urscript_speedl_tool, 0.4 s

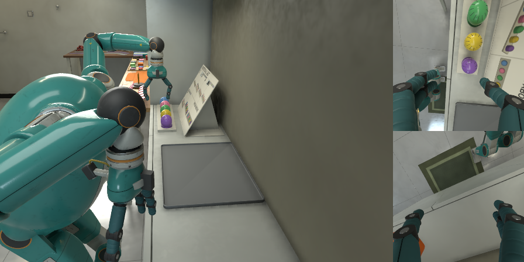R -111 375 416, 0 100 0, 23 0 97, 126, tips 0 -75 146, 12 74 147, -12 74 147. L -177 376 1327, -1 100 0, 98 0 18, 80, tips 0 49 146, 12 -48 147, -12 -48 147. Base. Camera 543, 1 38 92, 100 -2 0

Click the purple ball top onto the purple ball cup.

halt
